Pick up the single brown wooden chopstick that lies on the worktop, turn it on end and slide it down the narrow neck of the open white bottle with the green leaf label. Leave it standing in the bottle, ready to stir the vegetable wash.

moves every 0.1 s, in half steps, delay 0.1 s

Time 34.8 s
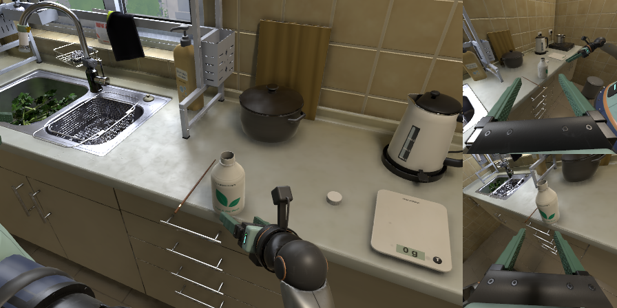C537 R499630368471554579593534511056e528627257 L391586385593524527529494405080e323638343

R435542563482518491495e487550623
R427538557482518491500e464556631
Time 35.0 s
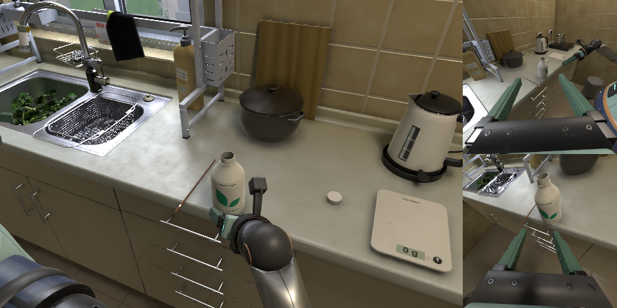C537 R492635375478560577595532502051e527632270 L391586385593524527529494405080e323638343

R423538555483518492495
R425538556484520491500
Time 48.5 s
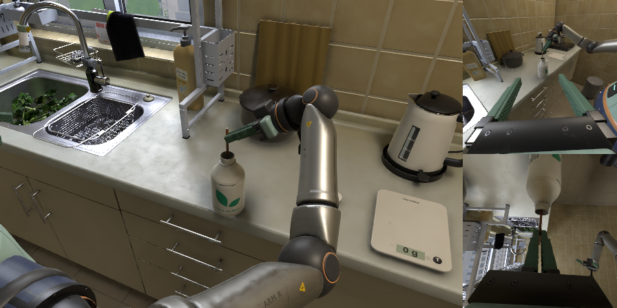C537 R496610409430559540450500413004e526607323 L391586385593524527529494405080e323638344

hold
hold
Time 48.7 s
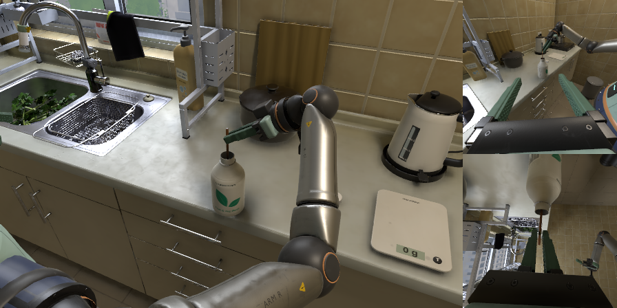C537 R496610409430559540450500413019e526607323 L391586385593524527529494405080e323638344

R504496498500500500540
R513488492500500500540
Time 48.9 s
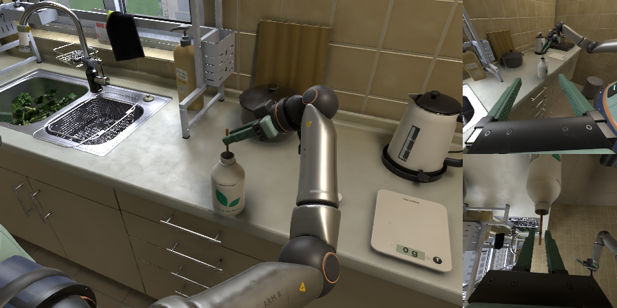C537 R496610409430559540450500413024e526607323 L391586385593524527529494405080e323638344

R526472485500500500540
R540458477500500500540
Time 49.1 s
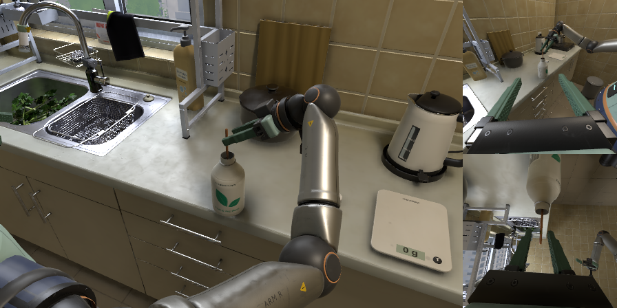C537 R498608408430559540450499413042e528605322 L391586385593524527529494405080e323638344

R549446472500500500533
R556440469
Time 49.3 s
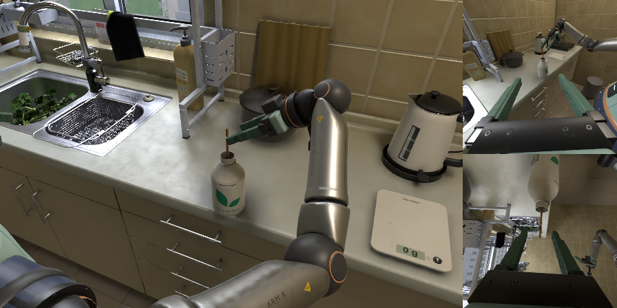C537 R502604406430559540450500413056e529604322 L391586385593524527529494405080e323638344

R550444470
R541458476
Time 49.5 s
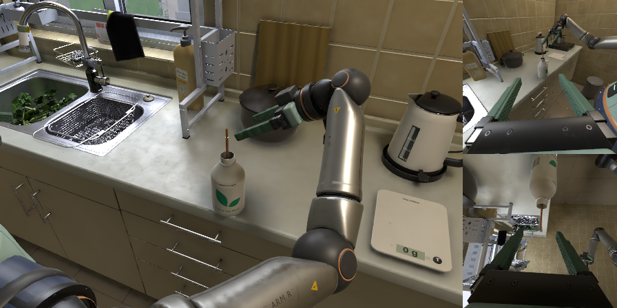C537 R509596402430559540450500413078e532597320 L391586385593524527529494405080e323638344

R526474485
R512486494
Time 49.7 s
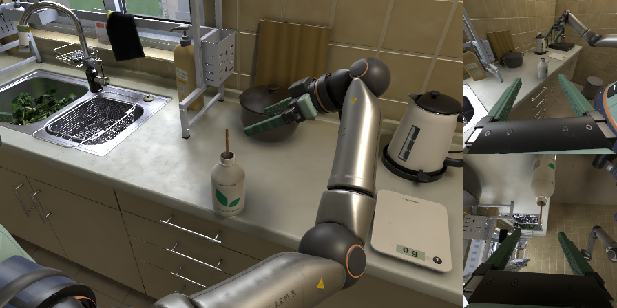C537 R513593400430559540450500413080e533596320 L391586385593524527529494405080e323638344

hold
hold
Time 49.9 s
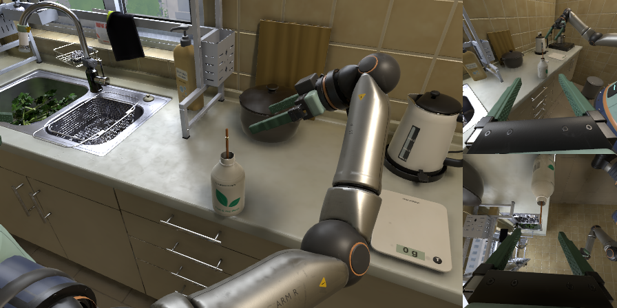C537 R514591399430559540450500413080e533594320 L391586385593524527529494405080e323638344

hold
hold
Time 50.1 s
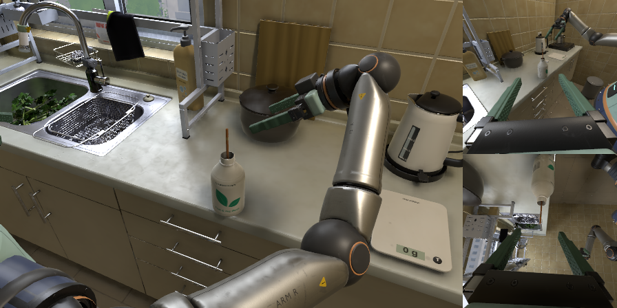C537 R514591399430559540450499413080e533594320 L391586385593524527529494405080e323638344

hold
hold
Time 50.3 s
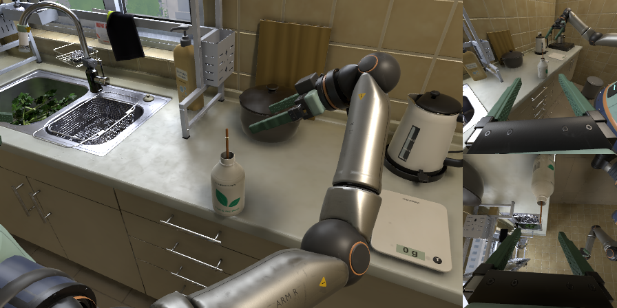C537 R514591399430559540450500413080e533594320 L391586385593524527529494405080e323638344

hold
hold
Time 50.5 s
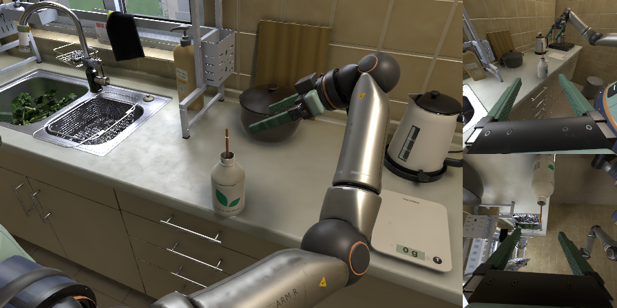C537 R514591399430559540450500413080e533594320 L391586385593524527529494405080e323638344

hold
hold
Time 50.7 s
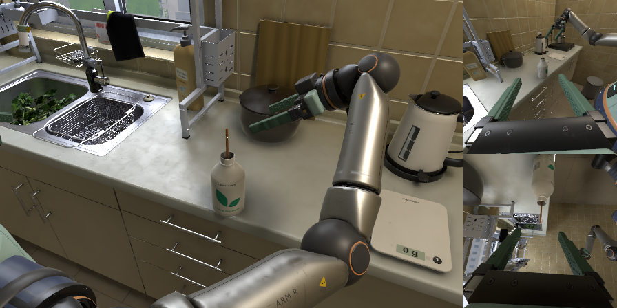C537 R514591399430559540450500413080e533594320 L391586385593524527529494405080e323638344

hold
hold
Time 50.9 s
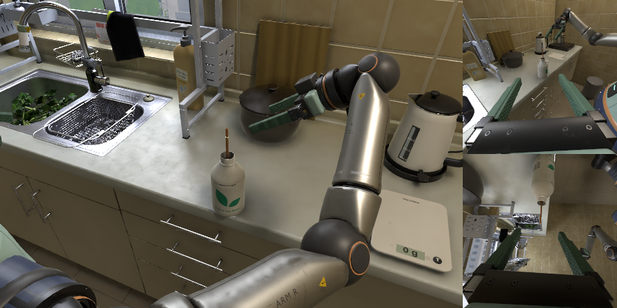C537 R514591399430559540450500413080e533594320 L391586385593524527529494405080e323638344

hold
hold
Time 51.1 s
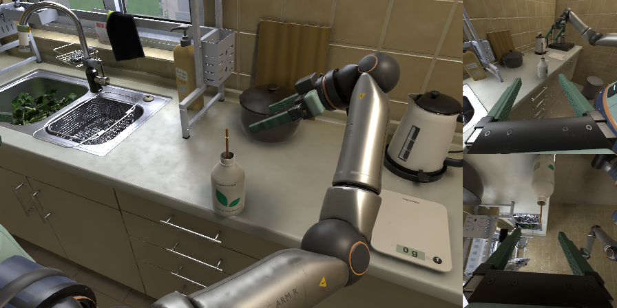C537 R514591399430559540450500413080e533594320 L391586385593524527529494405080e323638344

hold
hold
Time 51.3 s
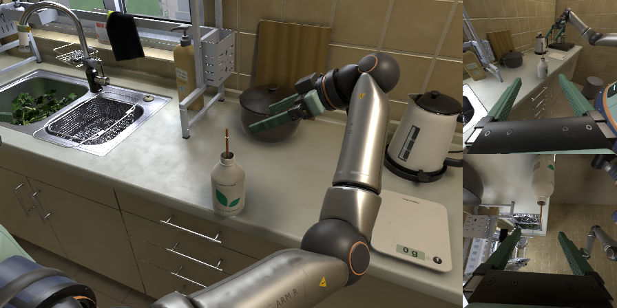C537 R514591399430559540450500413080e533594320 L391586385593524527529494405080e323638344

done
